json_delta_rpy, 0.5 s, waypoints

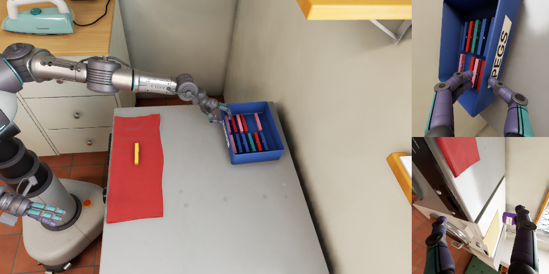R 413 -28 117, 77 39 -50, 44 23 87, 83, tips 0 -51 96, 8 50 97, -8 50 97. L 506 498 66, 61 39 -69, -40 -61 -69, 19, tips 0 16 96, 8 -15 96, -8 -15 97. Camera 786 -18 776, -32 48 -81, 78 62 6

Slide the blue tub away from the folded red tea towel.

{"right": {"position": {"x": 0.0, "y": -0.3, "z": 0.0}, "rotation": {"roll": 0.1, "pitch": 0.0, "yaw": 0.0}, "thumb": {"thumb_x": 0.0, "thumb_y": -0.1, "thumb_z": -0.1}, "index": {"index_x": 0.0, "index_y": -0.1, "index_z": 0.0}, "middle": {"middle_x": 0.0, "middle_y": -0.1, "middle_z": 0.0}}, "left": {"position": {"x": -65.6, "y": -8.6, "z": 60.1}, "rotation": {"roll": 0.0, "pitch": 0.0, "yaw": -2.3}, "grip": 0.64, "thumb": {"thumb_x": 0.0, "thumb_y": 18.6, "thumb_z": 0.1}, "index": {"index_x": 0.0, "index_y": -18.7, "index_z": 0.1}, "middle": {"middle_x": 0.0, "middle_y": -18.5, "middle_z": 0.1}}}
